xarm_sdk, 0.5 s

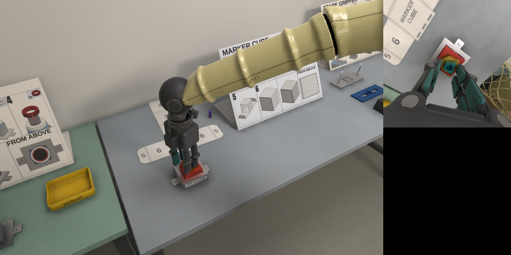R 755 137 86, 0 0 -100, -90 -44 0, 34. Camera 270 250 656, 72 -21 -66, -33 -94 -6
arm.set_servo_cartesian([755.1, 136.6, 86.4, 179.8, 0.2, -63.7])
arm.set_gripper_position(262)

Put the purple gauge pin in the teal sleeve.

arm.set_servo_cartesian([775.2, 121.9, 126.3, 179.0, 0.0, -59.5])
arm.set_gripper_position(201)
